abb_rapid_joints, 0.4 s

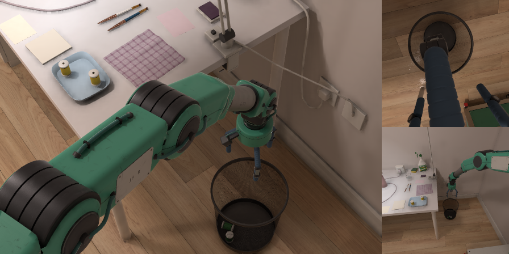R joints -19 86 12 39 0 42 -11, 898 308 496, 1 1 -100, 51 -86 0, 128. Torso joints 155. Camera 260 -330 1935, 32 48 -82, 80 -59 -3
MoveAbsJ [-19.5,86.1,12.1,39.4,0.3,41.8,-11.3], vmax, fine, tool0;
g_MoveTo 127.9;
Set_torso [154.8];

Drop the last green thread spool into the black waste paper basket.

MoveAbsJ [-19.5,86.5,11.6,38.9,0.3,43.0,-11.3], vmax, fine, tool0;
g_MoveTo 128.0;
